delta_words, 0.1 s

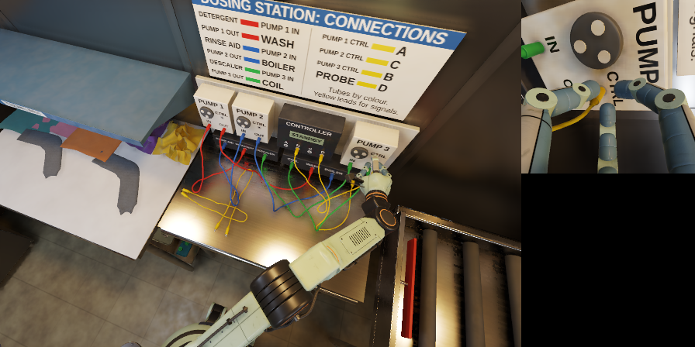R 375 734 439, 26 26 93, 71 -70 0, 19, tips 0 -18 146, 15 7 146, -16 8 146. Base. Camera 1909, -2 88 48, 100 2 0

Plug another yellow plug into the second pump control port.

R left 12 up 7 near 8 tipnear 3 ccw 5 tipright 5 open 4t500498501i502502501m498501500
